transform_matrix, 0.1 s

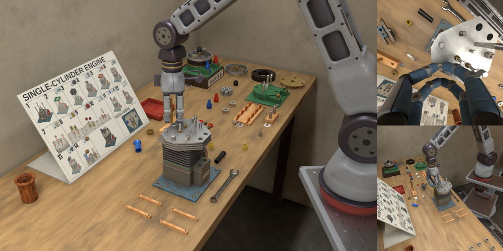R 745 -239 186, 0 8 -100, -3 100 8, 5, tips 18 -10 145, 18 11 146, -18 5 145, -18 -3 145. Base. Camera 752 757 761, -4 -85 -52, -100 5 0
matrix: -1.000 -0.025 -0.001 0.745 -0.025 0.996 0.081 -0.239 -0.001 0.081 -0.997 0.186; gripper: 0.005; thumb: 0.018 -0.010 0.145; index: 0.018 0.011 0.146; middle: -0.018 0.005 0.145; ring: -0.018 -0.003 0.145
base: 0.000 0.000 0.000

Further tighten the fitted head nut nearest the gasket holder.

matrix: -1.000 -0.009 0.007 0.747 -0.008 0.996 0.086 -0.238 -0.008 0.086 -0.996 0.187; gripper: 0.000; thumb: 0.018 -0.011 0.145; index: 0.018 0.011 0.147; middle: -0.018 0.004 0.145; ring: -0.018 -0.002 0.145
